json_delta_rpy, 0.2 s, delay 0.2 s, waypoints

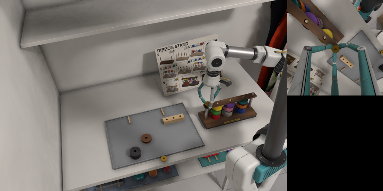R 473 -162 149, 0 0 -100, 1 100 0, 26, tips 0 -17 199, 19 10 199, -18 7 199. Base. Camera -201 530 1133, 65 -31 -70, -49 -87 -7

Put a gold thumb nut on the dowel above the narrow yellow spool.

{"arm": {"position": {"x": -2.0, "y": 2.9, "z": -0.4}, "rotation": {"roll": 0.1, "pitch": 0.0, "yaw": 30.2}, "grip": 0.18, "thumb": {"thumb_x": 0.0, "thumb_y": -3.2, "thumb_z": 0.1}, "index": {"index_x": 2.6, "index_y": 1.5, "index_z": -0.6}, "middle": {"middle_x": -2.3, "middle_y": 2.7, "middle_z": -0.3}}}
